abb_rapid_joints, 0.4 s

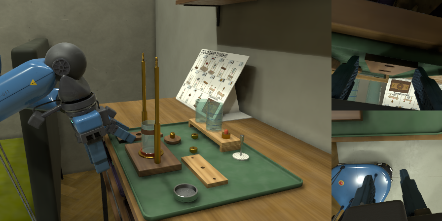R joints 17 -14 132 6 -107 -24, 360 -279 94, 21 3 -98, 15 -99 0, 40. L joints -38 -9 99 -40 -53 54, 492 39 24, 80 3 -60, -3 100 0, 82. Torso joints 754. Base. Camera 309 -857 378, 33 90 -29, 94 -34 0
T_ROB_R: MoveAbsJ [16.9,-14.4,132.1,5.6,-106.6,-23.6], vmax, fine, tool0;
T_ROB_R: g_MoveTo 40.4;
T_ROB_L: MoveAbsJ [-38.1,-9.1,99.3,-40.4,-52.5,54.0], vmax, fine, tool0;
T_ROB_L: g_MoveTo 81.6;
Set_torso [753.9];
Set_base [0.0,0.0,0.0];

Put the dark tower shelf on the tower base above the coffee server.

T_ROB_L: MoveAbsJ [-38.1,-9.1,99.4,-40.4,-52.6,53.9], vmax, fine, tool0;
T_ROB_L: g_MoveTo 17.8;
Set_base [0.1,0.0,0.0];
